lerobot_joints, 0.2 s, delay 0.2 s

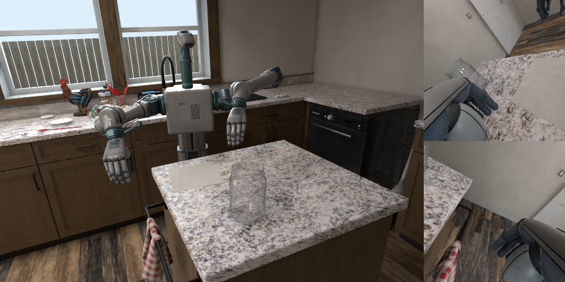R joints 76 46 122 78 -90 -83 51, 696 -230 995, 4 15 -99, 100 4 4, 53, tips 15 13 122, 21 82 123, 4 81 123, -12 82 119, -28 83 106. L joints 148 60 44 118 -73 -56 53, 541 166 1039, 8 -6 -99, -95 31 -10, 53, tips 15 -14 122, 21 -81 123, 4 -81 123, -12 -82 120, -27 -84 106. Torso joints 757. Camera 1553 8 1413, -94 7 -34, 9 99 -5
{"right_j1.pos": 76.2, "right_j2.pos": 45.8, "right_j3.pos": 122.3, "right_j4.pos": 78.1, "right_j5.pos": -90.4, "right_j6.pos": -83.4, "right_j7.pos": 51.4, "right_grip.pos": 57, "right_thumb_x.pos": 15.0, "right_thumb_y.pos": 13.4, "right_thumb_z.pos": 122.3, "right_index_x.pos": 21.1, "right_index_y.pos": 81.6, "right_index_z.pos": 123.0, "right_middle_x.pos": 3.7, "right_middle_y.pos": 81.3, "right_middle_z.pos": 123.2, "right_ring_x.pos": -12.4, "right_ring_y.pos": 81.7, "right_ring_z.pos": 119.2, "right_little_x.pos": -27.6, "right_little_y.pos": 83.5, "right_little_z.pos": 106.0, "left_j1.pos": 147.5, "left_j2.pos": 59.5, "left_j3.pos": 44.3, "left_j4.pos": 117.7, "left_j5.pos": -72.8, "left_j6.pos": -55.6, "left_j7.pos": 53.2, "left_grip.pos": 57, "left_thumb_x.pos": 15.1, "left_thumb_y.pos": -13.6, "left_thumb_z.pos": 121.8, "left_index_x.pos": 20.9, "left_index_y.pos": -81.2, "left_index_z.pos": 123.1, "left_middle_x.pos": 4.2, "left_middle_y.pos": -81.5, "left_middle_z.pos": 122.6, "left_ring_x.pos": -12.4, "left_ring_y.pos": -81.8, "left_ring_z.pos": 119.8, "left_little_x.pos": -27.4, "left_little_y.pos": -83.5, "left_little_z.pos": 105.9, "t1.pos": 756.6}

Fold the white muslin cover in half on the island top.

{"right_j1.pos": 79.7, "right_j2.pos": 43.3, "right_j3.pos": 119.4, "right_j4.pos": 89.8, "right_j5.pos": -85.3, "right_j6.pos": -93.5, "right_j7.pos": 55.5, "right_grip.pos": 57, "right_thumb_x.pos": 15.1, "right_thumb_y.pos": 13.2, "right_thumb_z.pos": 122.3, "right_index_x.pos": 21.0, "right_index_y.pos": 81.7, "right_index_z.pos": 123.0, "right_middle_x.pos": 3.8, "right_middle_y.pos": 81.3, "right_middle_z.pos": 123.2, "right_ring_x.pos": -12.4, "right_ring_y.pos": 81.8, "right_ring_z.pos": 119.2, "right_little_x.pos": -27.6, "right_little_y.pos": 83.5, "right_little_z.pos": 105.5, "left_j1.pos": 143.8, "left_j2.pos": 38.0, "left_j3.pos": 43.9, "left_j4.pos": 111.6, "left_j5.pos": -73.7, "left_j6.pos": -57.8, "left_j7.pos": 80.9, "left_grip.pos": 57, "left_thumb_x.pos": 15.2, "left_thumb_y.pos": -13.3, "left_thumb_z.pos": 121.8, "left_index_x.pos": 20.9, "left_index_y.pos": -81.4, "left_index_z.pos": 123.1, "left_middle_x.pos": 4.2, "left_middle_y.pos": -81.5, "left_middle_z.pos": 122.6, "left_ring_x.pos": -12.4, "left_ring_y.pos": -81.6, "left_ring_z.pos": 119.8, "left_little_x.pos": -27.4, "left_little_y.pos": -83.5, "left_little_z.pos": 106.0, "t1.pos": 757.0}
